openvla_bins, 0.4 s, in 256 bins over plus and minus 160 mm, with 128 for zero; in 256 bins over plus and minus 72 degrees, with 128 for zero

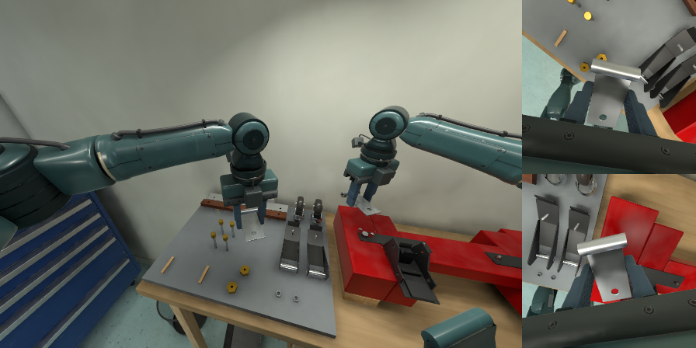R 268 70 475, 0 85 52, 96 -14 24, 42. L -26 109 408, -1 86 51, 96 -14 24, 42. Base. Head -15 31. Camera 524, 0 -86 -52

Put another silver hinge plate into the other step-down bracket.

128 128 128 128 128 128 76 128 128 128 128 128 128 76 110 98 115 128 128
